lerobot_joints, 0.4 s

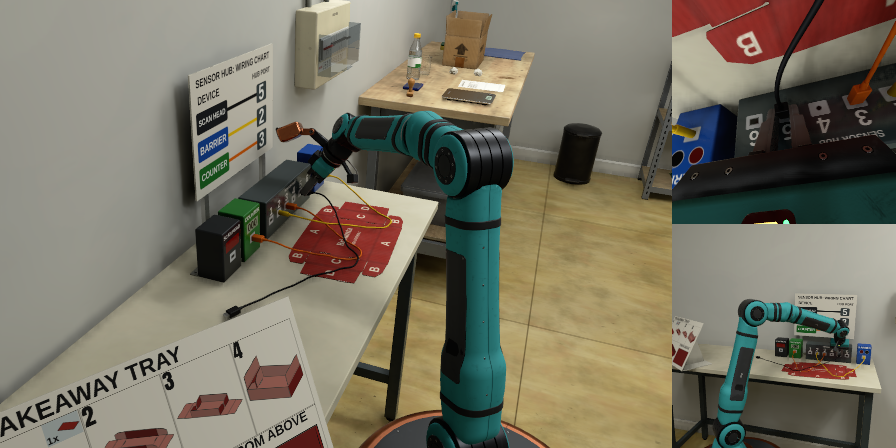R joints 107 8 99 30 53 -62, -73 -747 63, 28 -47 -84, 86 51 0, 16. Base. Camera 893 517 767, -58 -68 -45, -77 63 5
{"j1.pos": 106.9, "j2.pos": 8.5, "j3.pos": 98.8, "j4.pos": 30.4, "j5.pos": 53.0, "j6.pos": -61.7, "grip.pos": 14, "forward.pos": 0.0, "left.pos": 0.0, "turn_left.pos": 0.0}

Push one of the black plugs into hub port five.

{"j1.pos": 106.7, "j2.pos": 8.9, "j3.pos": 98.7, "j4.pos": 31.5, "j5.pos": 52.1, "j6.pos": -62.2, "grip.pos": 0, "forward.pos": -0.1, "left.pos": 0.3, "turn_left.pos": 0.0}
